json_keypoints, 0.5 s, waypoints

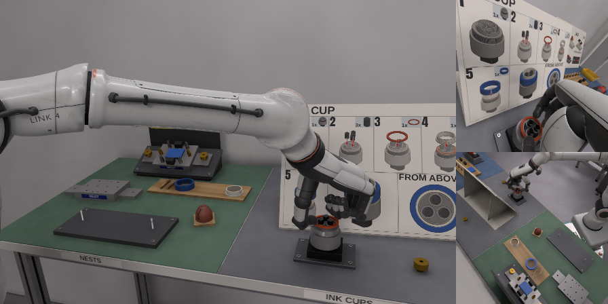R 623 -265 954, 7 14 -99, 88 -47 0, 24, tips 24 35 154, 24 99 156, 9 62 101, -14 58 90, -30 56 81. Camera -6 -560 1350, 72 62 -33, 64 -77 -6
{"arm": {"points": [614.3, -281.1, 1072.3, 603.6, -254.6, 953.7, 642.2, -275.2, 953.7], "thumb": [23.6, 35.2, 154.5], "index": [23.5, 98.7, 156.2], "middle": [9.0, 61.8, 101.4], "ring": [-13.9, 57.9, 90.1], "little": [-30.0, 56.1, 81.5]}}

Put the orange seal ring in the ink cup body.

{"arm": {"points": [614.3, -281.1, 1072.3, 600.4, -252.8, 953.7, 645.6, -277.0, 953.7], "thumb": [22.5, 29.5, 158.5], "index": [22.5, 102.3, 159.3], "middle": [9.0, 61.8, 103.9], "ring": [-13.9, 57.9, 92.1], "little": [-30.0, 56.1, 83.0]}}
